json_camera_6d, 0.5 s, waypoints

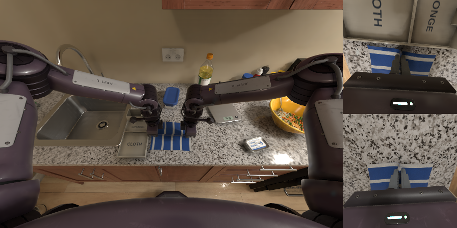R 90 116 630, 0 64 77, 0 77 -64, 6. L -88 112 630, 0 64 77, 0 -77 64, 3. Base. Head 0 50. Camera 577, 0 -64 -77
{"right": {"position": [0.090, 0.116, 0.630], "rotation": [1.000, -0.005, 0.000, 0.004, 0.769, -0.639], "gripper": 0.006}, "left": {"position": [-0.088, 0.112, 0.630], "rotation": [-1.000, -0.002, -0.003, 0.000, -0.769, 0.639], "gripper": 0.003}, "base": [0.000, 0.000, 0.000], "head": [-0.001, 0.873]}

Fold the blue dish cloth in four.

{"right": {"position": [0.095, 0.098, 0.597], "rotation": [1.000, -0.004, 0.001, 0.004, 0.769, -0.639], "gripper": 0.007}, "left": {"position": [-0.082, 0.095, 0.595], "rotation": [-1.000, -0.002, -0.003, -0.001, -0.769, 0.639], "gripper": 0.000}, "base": [0.000, 0.000, 0.000], "head": [0.000, 0.873]}
